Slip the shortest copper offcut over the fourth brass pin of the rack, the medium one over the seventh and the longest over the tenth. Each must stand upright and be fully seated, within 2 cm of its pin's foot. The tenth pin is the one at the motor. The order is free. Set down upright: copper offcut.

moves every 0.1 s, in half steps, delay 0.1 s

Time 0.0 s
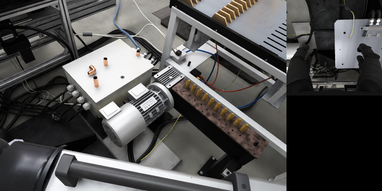C553 R452630270501600500427500432126t518426647i518574647m482574647r482426647e477568265

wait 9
R500500502t500501500i500499500m500499500r500501500
R500500514t500503501i500496502m500496502r500504502
R500500530t500508503i500488504m500488504r500512504
R502500551t500504501i500494502m500494502r500506502
R502500567t500512503i500482504m500482504r500518504
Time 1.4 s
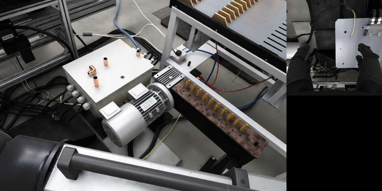C553 R452630274501600500427500432120t518431648i518567649m482567649r482433649e477568271

R502500581t500500498i500503497m500503497r500497497
R503500595t500499498i500504497m500504497r500496497
R502500599t500497497i500507496m500507496r500493496
R502500599t500503499i500501498m500501498r500499498
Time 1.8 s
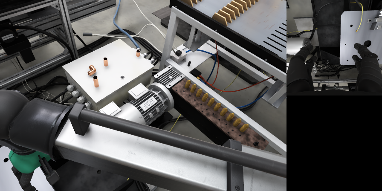C553 R453630294501600500427500432116t518434647i518565648m482565648r482435648e477568289

R500500599t500506499i500498499m500498499r500502499
R500500599t500507500i500493500m500493500r500507500
R500500599t500504500i500496500m500496500r500504500
R502500599t500506500i500493500m500493500r500507500
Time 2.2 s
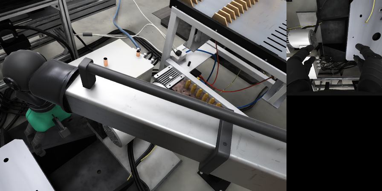C553 R453630316501600500427500432105t518440647i518561647m482561647r482439647e476568309

R502500601t500501501i500495501m500495501r500505501
R502500601t500508501i500482501m500482501r500518501
R502500601t500502500i500496500m500496500r500504500
R504500601t500508499i500496499m500496499r500504499
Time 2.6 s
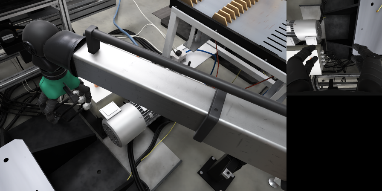C553 R453630339501600500427500432088t518446648i518550648m482550648r482450648e475568329

R504500601t500506499i500498499m500498499r500502499
R502500599t500508499i500493499m500493499r500507499
R500500599t500507500i500496500m500496500r500504500
R502500601i500495500m500495500r500505500
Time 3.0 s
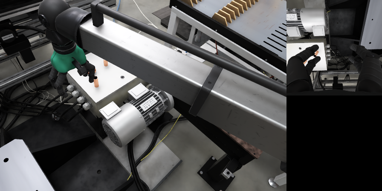C553 R453630361501600500427500432076t518454646i518546647m482546647r482454647e475568350

R502500601t500507500i500495500m500495500r500505500
R502500601t500504500i500491500m500491500r500509500
R502500601t500504500i500495500m500495500r500505500
R502500597t500505500i500495500m500495500r500505500
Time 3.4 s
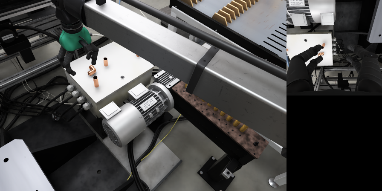C553 R454630384501600500427500432063t518461646i518539647m482539647r482461647e474568371

R502500585i500495500m500495500r500505500
R502500571t500505500i500495500m500495500r500505500
R502500553t500505500i500495500m500495500r500505500
R502500536t500507499i500489498m500489498r500511498
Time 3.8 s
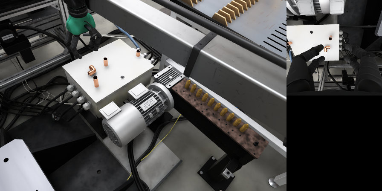C553 R454630402501600500427500432052t518466647i518534647m482534647r482466647e473568386

R500500518t500502500i500497500m500497500r500503500
hold
R500500500i500503501m500503501r500497501
hold
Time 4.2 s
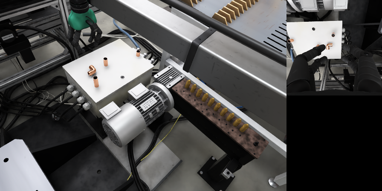C553 R454630405501600500427500432044t518470646i518530647m482530647r482470647e473568388

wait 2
R500502500
R500510500e500510500
R500524500e500524500
R500538500e500536500
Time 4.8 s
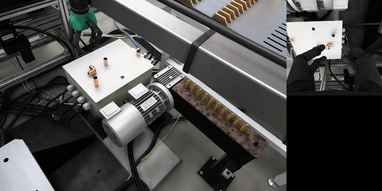C553 R454632405501600500427500432045t518469646i518530647m482530647r482470647e473571388

R500548500e500542500
R500556500e500544500
R500558500e500542500
R500554500e500542500
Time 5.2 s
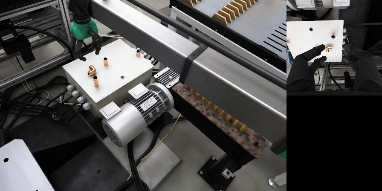C553 R454642405501600500427500432045t518469646i518530647m482530647r482470647e473581388

R500556500e500542500
R500554500e500542500
R500556500e500542500
R500556500e500542500
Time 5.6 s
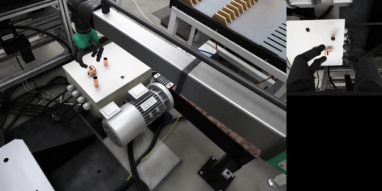C553 R454652405501600500427500432045t518469646i518530647m482530647r482470647e473591388

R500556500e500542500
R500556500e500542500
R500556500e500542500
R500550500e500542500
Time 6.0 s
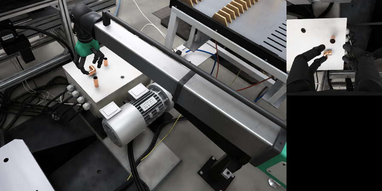C553 R454662405501600500427500432045t518469646i518530647m482530647r482470647e473601388

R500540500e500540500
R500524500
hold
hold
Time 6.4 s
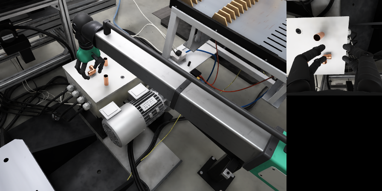C553 R454668405501600500427500432045t518469646i518530647m482530647r482470647e473607388

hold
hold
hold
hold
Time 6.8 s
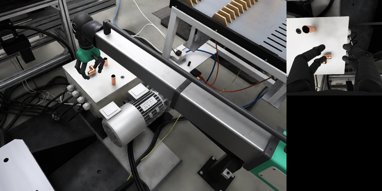C553 R454668405501600500427500432045t518469646i518530647m482530647r482470647e473606388

hold
hold
R512500503
R527500507
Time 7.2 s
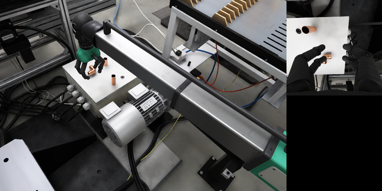C553 R455668406501600500427500432045t518469646i518530647m482530647r482470647e474606389

R545500511
R559500513
R565500516
R561500513
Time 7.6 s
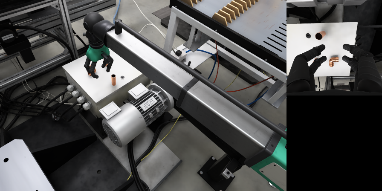C553 R467668408500600500427500432045t518469646i518530647m482530647r482470647e486606391

R551500512
R535500508
R518500504
hold
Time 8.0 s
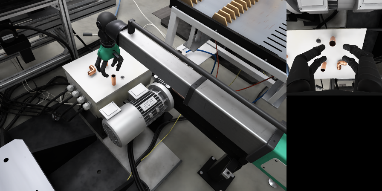C553 R475668410500600500427500432045t518469646i518530647m482530647r482470647e493606392

hold
hold
R500504500
R500518500e500518500
R500534500e500534500
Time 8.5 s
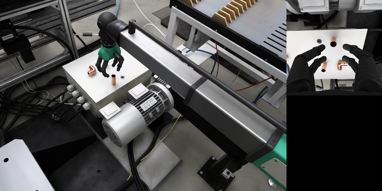C553 R475669410501600500427500432045t518469646i518530647m482530647r482470647e493608392

R500542500e500540500
R500536500e500536500
R500522500
hold
